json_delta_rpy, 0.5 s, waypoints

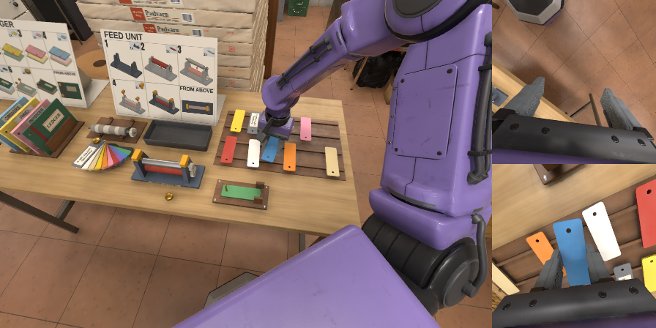R 464 -307 69, 0 0 -100, 75 66 0, 39. L 371 416 253, 0 0 -100, 0 100 0, 94. Base. Head -27 56. Camera 113 -32 617, 50 -25 -83, -45 -89 0

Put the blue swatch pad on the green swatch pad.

{"right": {"position": {"x": -32.3, "y": 66.5, "z": 20.3}, "rotation": {"roll": 0.4, "pitch": 0.2, "yaw": -35.9}, "grip": 0.36}, "left": {"position": {"x": 0.0, "y": 0.2, "z": 0.0}}, "base": {"forward": 0.1, "left": 0.0, "turn_left": 0.0}}
